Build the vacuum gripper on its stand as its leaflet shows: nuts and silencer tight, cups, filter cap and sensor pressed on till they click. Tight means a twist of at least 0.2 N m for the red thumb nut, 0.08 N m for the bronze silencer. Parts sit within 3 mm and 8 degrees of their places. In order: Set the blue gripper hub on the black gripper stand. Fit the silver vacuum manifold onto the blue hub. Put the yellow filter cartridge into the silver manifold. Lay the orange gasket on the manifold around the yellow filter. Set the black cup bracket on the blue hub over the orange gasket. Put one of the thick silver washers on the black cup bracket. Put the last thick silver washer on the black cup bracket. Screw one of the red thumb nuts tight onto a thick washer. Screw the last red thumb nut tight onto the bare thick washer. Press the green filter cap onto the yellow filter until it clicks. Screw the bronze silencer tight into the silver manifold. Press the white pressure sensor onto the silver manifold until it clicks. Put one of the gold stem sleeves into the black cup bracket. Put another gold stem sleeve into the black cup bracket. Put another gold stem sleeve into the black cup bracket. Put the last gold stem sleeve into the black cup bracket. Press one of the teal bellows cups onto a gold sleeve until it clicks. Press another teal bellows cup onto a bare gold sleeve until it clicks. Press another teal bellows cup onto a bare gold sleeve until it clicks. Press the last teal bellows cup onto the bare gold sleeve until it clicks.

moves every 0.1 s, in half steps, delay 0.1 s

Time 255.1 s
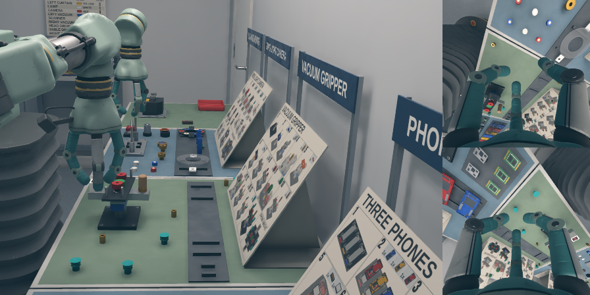C518 R446580452500600501471500596029t500477646i520511646m481512647e423530386 L437581596499600500548501588046t500550649i518490646m482490647e393536649

R498440498e502442502 L498440500e504442500
R498436500e502438502 L498436500e504438500
R496436500e502438502 L498436498e504438498
R496442500e502444502 L496442498e504442498
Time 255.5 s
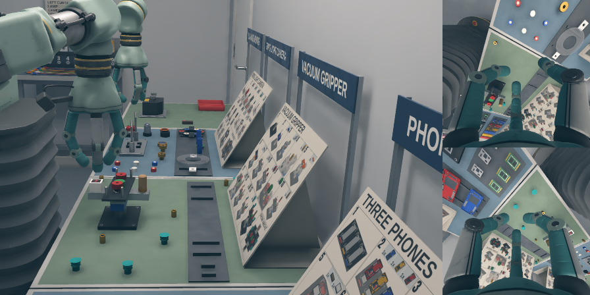C518 R446570452500600501471499596029t500477646i520511646m481512647e423521386 L437571597499600500548501588046t500550649i518490646m482490647e393527649

R496446500e502448502 L496444498e504446498
R498450498e502452502 L498448498e504450498
R498454498e502454502 L498452500e504454500
R498462498e504458500 L498462500e502458500
